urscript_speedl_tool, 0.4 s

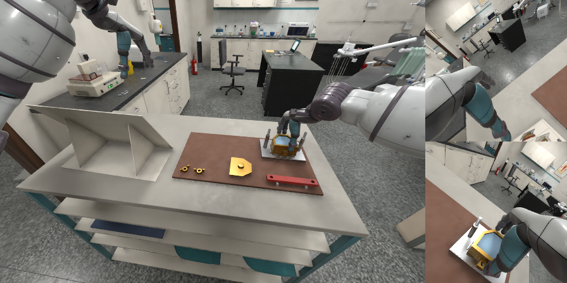R 312 423 544, -2 100 0, 0 0 100, 95, tips 22 0 153, 30 116 154, 5 116 155. L -268 159 617, 0 100 0, -29 0 -96, 119, tips 21 14 152, 30 -130 154, 6 -130 154. Camera 507, 0 63 78, 100 0 0

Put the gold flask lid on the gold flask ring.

speedl(in_tool([0.002, 0.000, -0.066, 0.00, 0.00, 0.00]), a=5) # right
rq_move(54) # right
set_thumb([0.000, 0.000, 0.000]) # right
set_index([0.000, 0.000, 0.000]) # right
set_middle([0.000, 0.000, 0.000]) # right
speedl(in_tool([0.000, 0.000, 0.000, 0.00, 0.00, 0.00]), a=5) # left
rq_move(0) # left
set_thumb([0.000, 0.000, 0.000]) # left
set_index([0.000, 0.000, 0.000]) # left
set_middle([0.000, 0.000, 0.000]) # left
